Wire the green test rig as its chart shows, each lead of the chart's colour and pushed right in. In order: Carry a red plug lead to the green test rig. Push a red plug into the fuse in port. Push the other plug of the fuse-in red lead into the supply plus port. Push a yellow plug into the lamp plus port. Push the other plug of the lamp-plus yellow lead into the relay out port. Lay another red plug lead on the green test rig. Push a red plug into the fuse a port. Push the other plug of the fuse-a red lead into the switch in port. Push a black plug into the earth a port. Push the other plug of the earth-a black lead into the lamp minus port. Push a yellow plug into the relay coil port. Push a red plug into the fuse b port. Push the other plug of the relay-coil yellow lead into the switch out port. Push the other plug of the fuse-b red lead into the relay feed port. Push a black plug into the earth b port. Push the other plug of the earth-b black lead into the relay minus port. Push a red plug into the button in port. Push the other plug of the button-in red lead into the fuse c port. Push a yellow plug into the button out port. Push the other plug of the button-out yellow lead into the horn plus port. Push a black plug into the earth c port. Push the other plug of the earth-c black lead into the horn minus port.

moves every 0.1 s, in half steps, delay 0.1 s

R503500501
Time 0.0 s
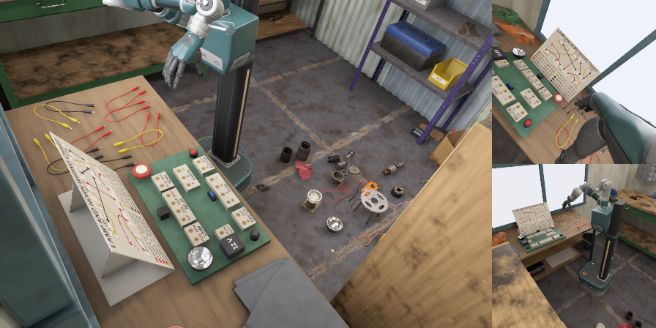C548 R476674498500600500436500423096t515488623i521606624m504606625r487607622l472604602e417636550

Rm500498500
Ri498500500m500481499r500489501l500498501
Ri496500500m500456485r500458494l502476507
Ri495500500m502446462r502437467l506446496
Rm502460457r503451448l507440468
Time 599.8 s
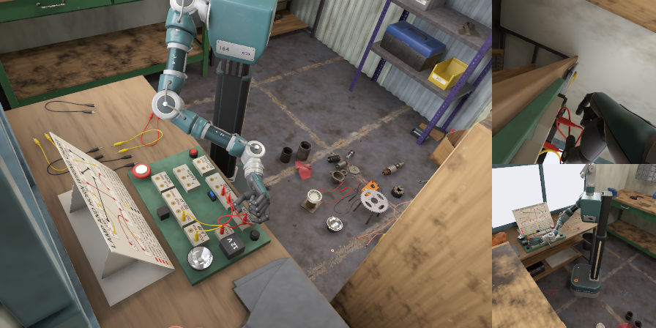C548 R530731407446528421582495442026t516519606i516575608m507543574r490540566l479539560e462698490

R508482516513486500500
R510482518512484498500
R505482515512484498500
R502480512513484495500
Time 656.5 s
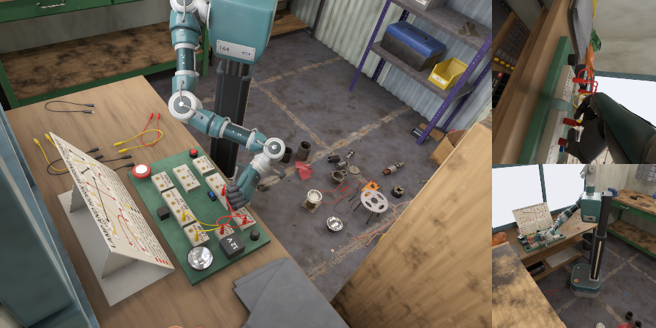C548 R515736428423564499501500400009t517530607i518565608m506543573r490541564l478539557e477695487

R511498501i500499500m500501504r500500502l500500502
R525498500
R537480504501496496500
R543458509502492489500m499500500e509482489
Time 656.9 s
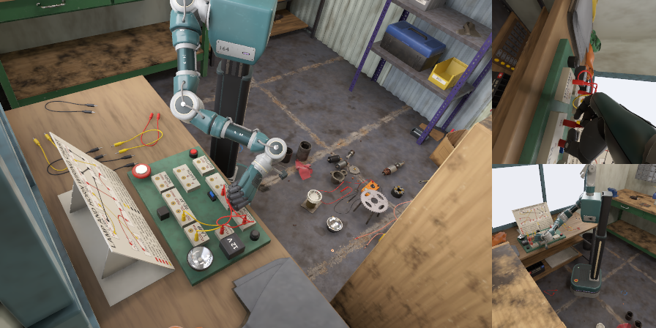C548 R518736427423564499501500400009t517530606i518564608m506544577r490541566l478539559e480694487

R537428511502490482500m500500498e487458468
R529406509501488478500e469436453
R510412511504486473500m500500498e449446460
R488434515507488470500
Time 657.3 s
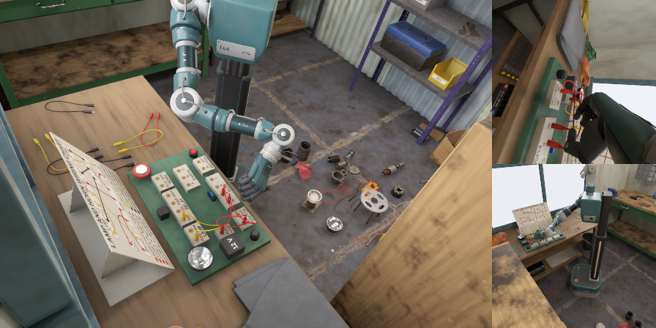C548 R526721429432573493509500400009t517530606i518564608m506544575r490541566l478539559e475684479

R462452524508488468500
R443458532508488468500
R428462542508488468500
R417466547508488468500e378516539
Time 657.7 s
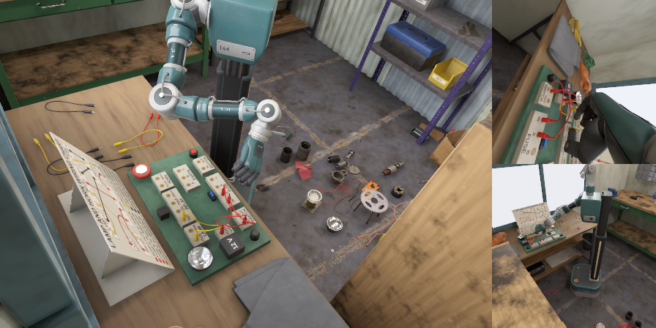C548 R518712434452587492519502402009t517530606i518564608m506544575r490541566l478539559e455686482

R407472551508488468500
R404480554511488469500r500499500
R398484554511488469500
R394486555509488470500
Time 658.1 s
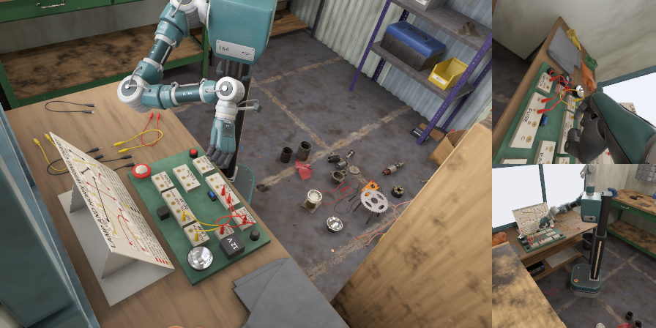C548 R502707443471595494527502404009t517530606i518564608m506544575r490541566l478539559e435689491

R395488553508488468500e368482621
R403492550510488467500
R410494546509488471500
R416498544509490476500
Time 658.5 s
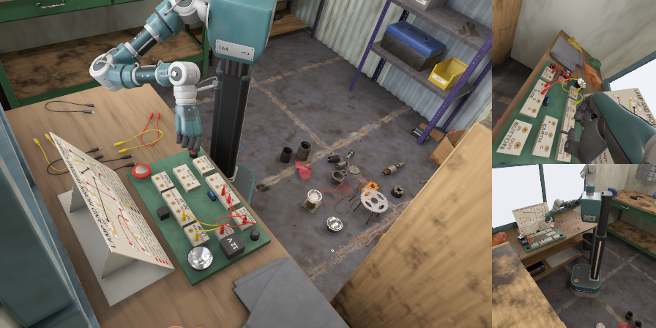C548 R479705455496600499537500407009t517530606i518564608m506544575r490540566l478539559e404684522

R414504538510492480500
R409512531511492482500
R406516528511492482500
R407518530510492480500
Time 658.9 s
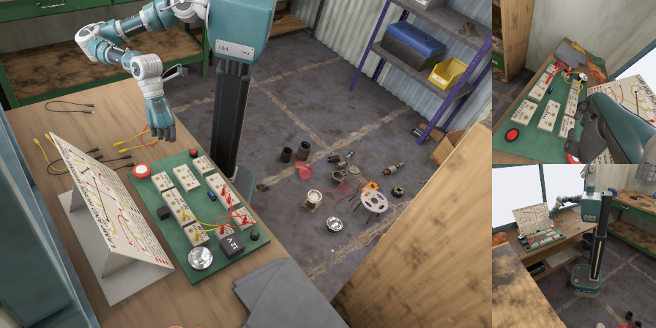C548 R464706462509599505542501409009t517530606i518564608m506544575r490540566l478539559e393675540

R405522532510492480500
R404526528511492482500
R403528525511492482500
R404530522511492482500
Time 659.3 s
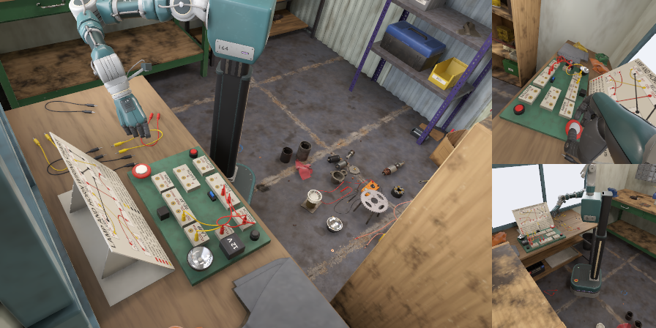C548 R444710468522597513548501412009t517530606i518564608m506544575r490540566l478539559e387658557

R405532524509492482500
R410536528509492482500
R410538528509494484500
R412540526508494487500
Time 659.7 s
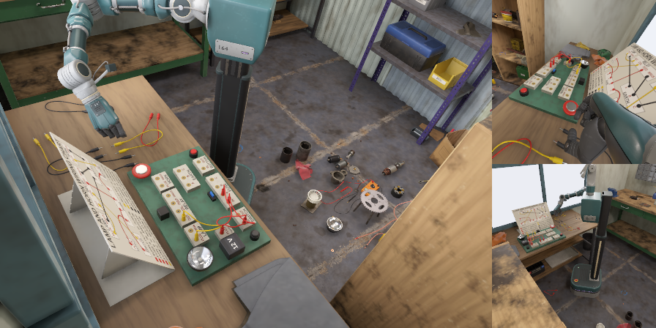C548 R422718474535591521553500415009t517530606i518564608m506544575r490540566l478539559e387654561

R410546522507494489500
R409552518508496491500
R420560514508496491500
R440566510506496494500
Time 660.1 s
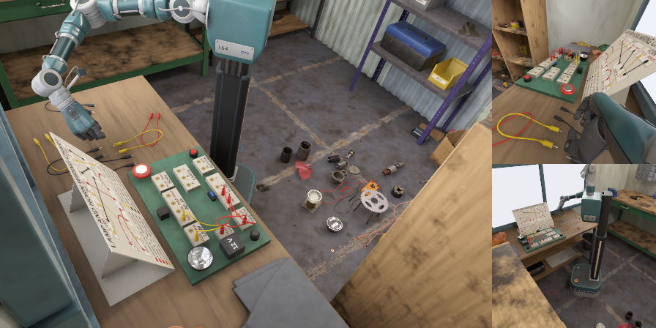C548 R405726478541587526555499416009t517530606i518564608m506544575r490540566l478539559e388661559

R467572507505496496500
R489574504
R501564504e516536473
R503546503500500500500
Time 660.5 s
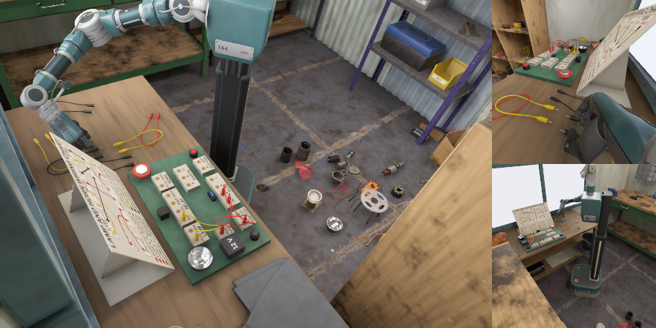C548 R396742479544585530556500417009t517530606i518564608m506544575r490540566l478539559e393675551

R501524502
hold
R503500501
hold
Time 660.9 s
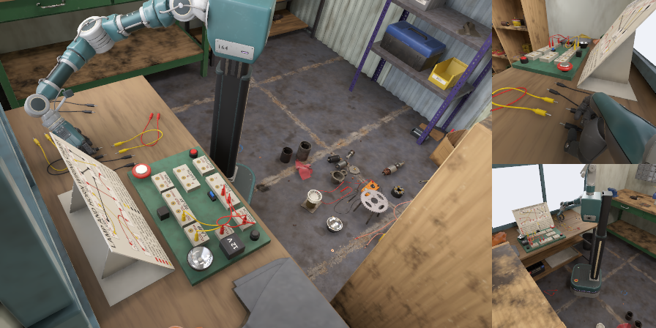C548 R396747479545584530556499417009t517530606i518564608m506544575r490540566l478539559e394677550

hold
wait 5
R504502501501498502500
R504506501
R502508499
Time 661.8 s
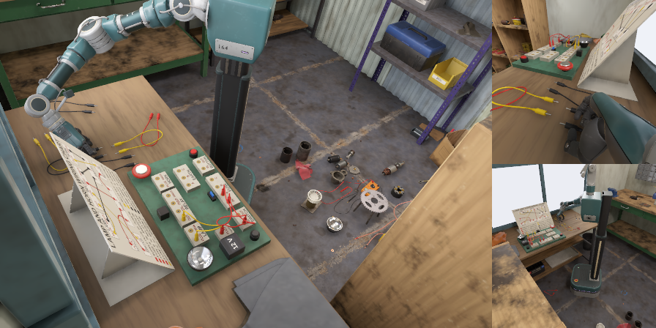C548 R397748479544585530557500418009t517530606i518564608m506544575r490540566l478539559e394677550

R501506497
R502506499498498501500
R503508501
R503508501
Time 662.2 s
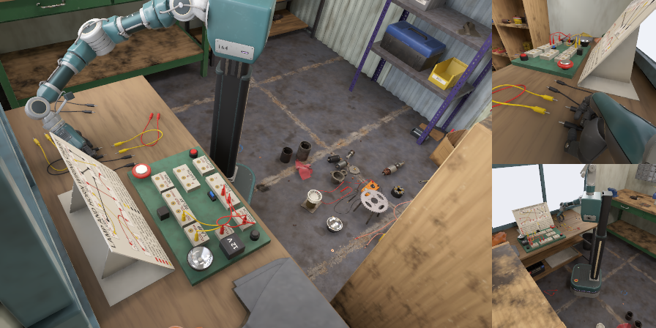C548 R396749479543585530558500418009t517530606i518564608m506544575r490540566l478539559e394678548

R503506501
R503498501
hold
hold
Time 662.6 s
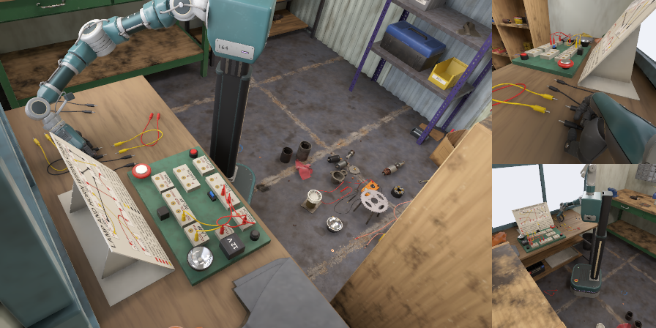C548 R396750479543585530558499418008t517530606i518563607m506544575r490540566l478539559e395679548

hold
hold
hold
Ri500501501
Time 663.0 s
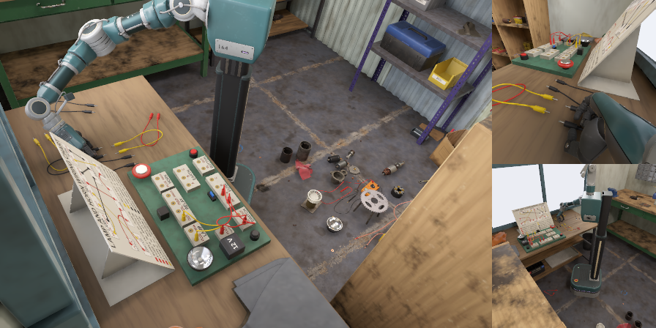C548 R396750479543585530558500418008t517530606i518563607m506544575r490540566l478539559e395678548

R504500501
hold
R505502502
Ri499501500
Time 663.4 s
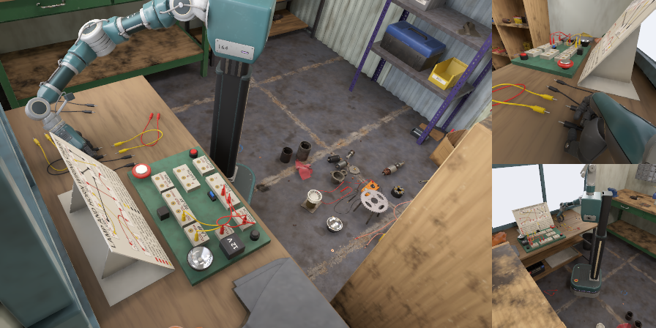C548 R397750479543585530558500418008t517530606i518564608m506544575r490540566l478539559e395678548

hold
R503502501
R502504499
hold
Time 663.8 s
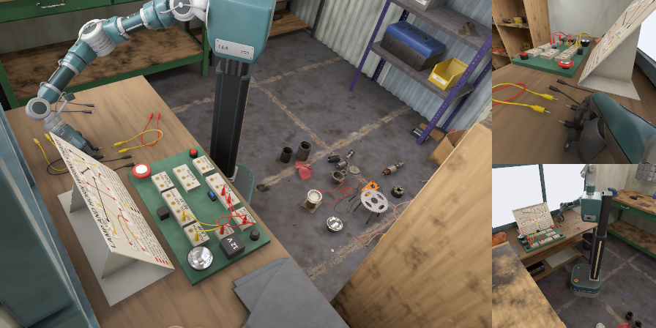C548 R396750479543585530558499418009t517530606i518564608m506544575r490540566l478539559e395679548

R504502499
R503500501i500499500
R503502503
hold
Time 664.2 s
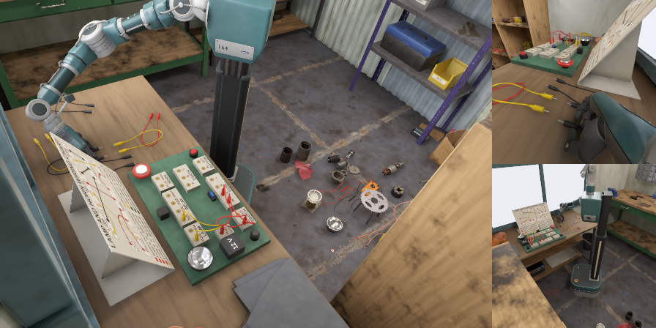C548 R397751479543585530558500418009t517530606i518564608m506544574r490540566l478539559e395679547

hold
R501500502
hold
R501502502
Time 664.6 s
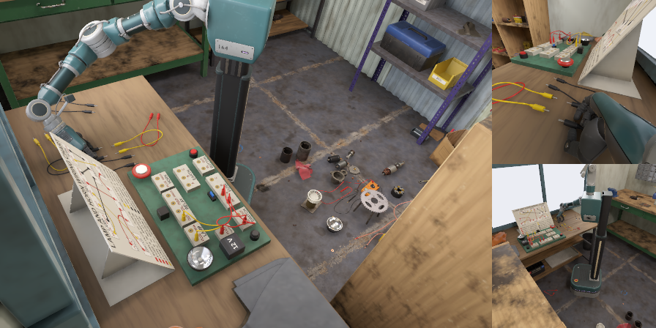C548 R396752479543585530558500418008t518530606i518564608m506543574r490540566l478539559e395679547

hold
R503498501
hold
hold
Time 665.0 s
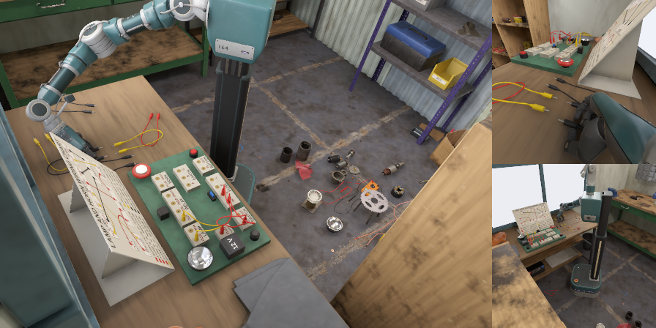C548 R396752479543585530558500418008t518530606i518563608m506543574r490540566l478539559e395679547

hold
hold
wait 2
R501500502t500505500i501495500
hold
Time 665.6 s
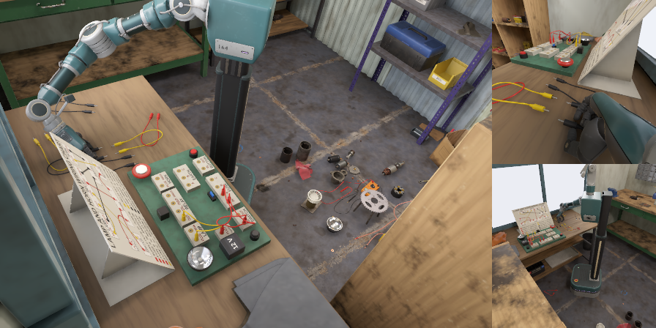C548 R396752479543585530558500418008t518530606i518563608m506543574r490540566l478539559e395679547

R503500501i501495500
R505502502i500495500
Rt500498500i500499500
R503500503t500501499i500496498m500500499r500500499
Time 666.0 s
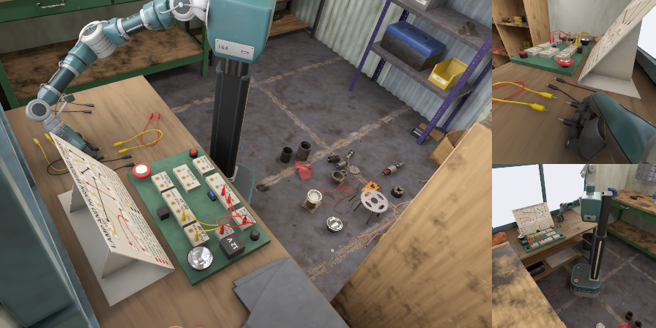C548 R396752478543585530558500418002t518534606i519558608m506543574r490540566l478539559e395679547

Rt500505497i501494496m500500497r500500497l501500498
Rt500508497i501492496
R503500501t500506497i501494497m500500497r500500497l501501497
Rt500503499i501496499m500500497r500500497
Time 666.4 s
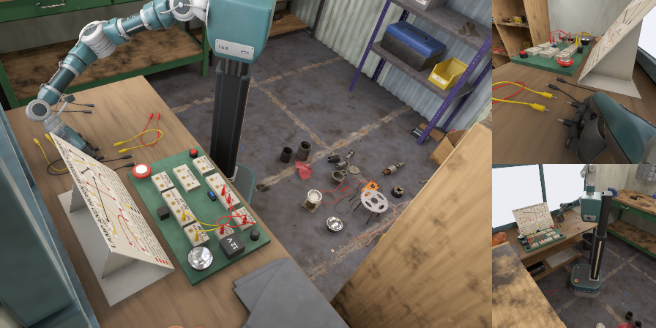C548 R396752479543585530558500418000t518534606i519556607m506543572r490540564l479539558e395680547

Rt500502499i500497499m500500497r500500497l500500498
R503502503t500503499i501496499m500500497r500500497l500500498
Rt500504498i501495498m500500497l500500498
R503500503t500505498m500500497r500501497l500501498
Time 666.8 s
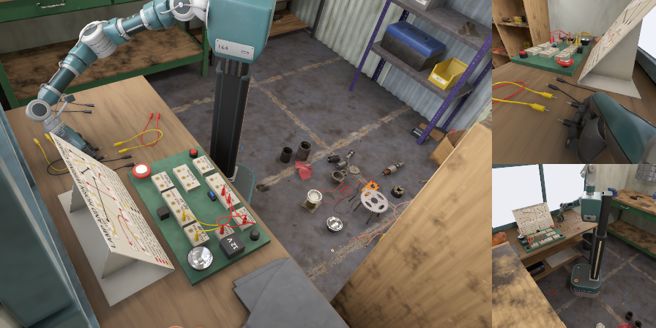C548 R396752479543585530558500418000t518534606i519556607m506544568r490540560l479540555e395680547

Rt500506498i501494497m500500497l500501498
Rt500506497i501493496m500500497l500501498
Rt500507497m500501498r500501499
Rr500501499l500501499
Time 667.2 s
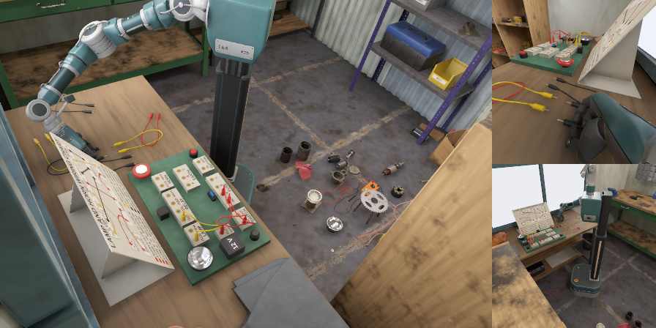C548 R396752479543585530558500418000t518535606i519556607m506544564r490541557l478541552e395680547

R503498501m500501499r500501499
R503494501t501508496i502491495r500501499
R505490502502500499500t501509496r499501499
R505482502t501506497i501494497r499501499
R503476503502498499500t501503498i500496498
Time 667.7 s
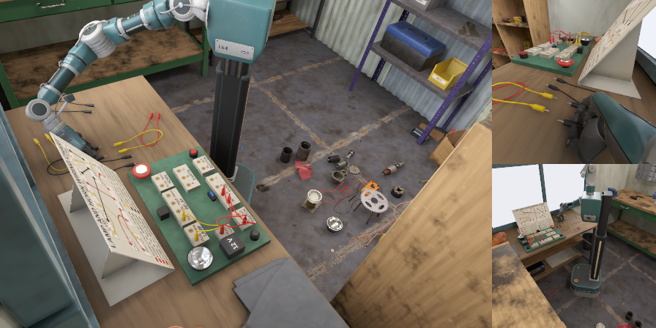C548 R396751479543585531558500418001t518535606i519556607m506545563r490542556l478542551e395679547

R501466504501498497500
R503460503501498497500
R505452502503498497500
R507446502503498497500
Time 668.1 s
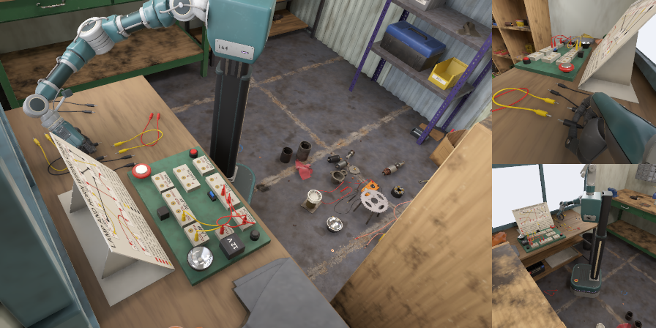C548 R397745479544584532559500419001t518535606i519556608m506545563r490543556l478542551e393676549

R506436500504498494500
R509428501504496494500
R508418499504496494500
R510410499506494492500
